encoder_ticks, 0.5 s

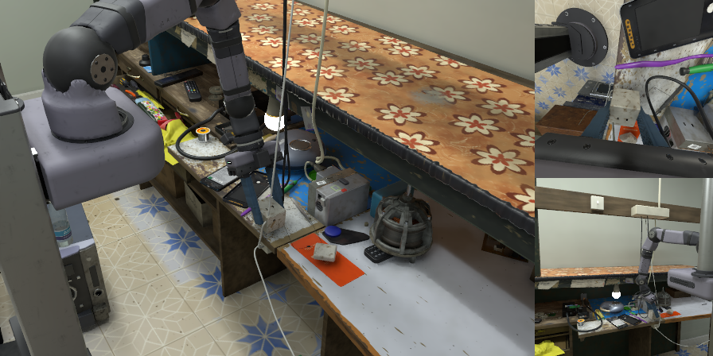R joints -22 70 96 132 -32 -24, 434 35 42, 2 -42 -91, 100 4 1, 54. Torso joints 971. Camera -134 -799 787, 47 70 -54, 83 -56 0
1795,2844,3141,3545,1682,1772,54,971

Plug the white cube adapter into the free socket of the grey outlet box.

1771,2834,3159,3510,1689,1776,44,971
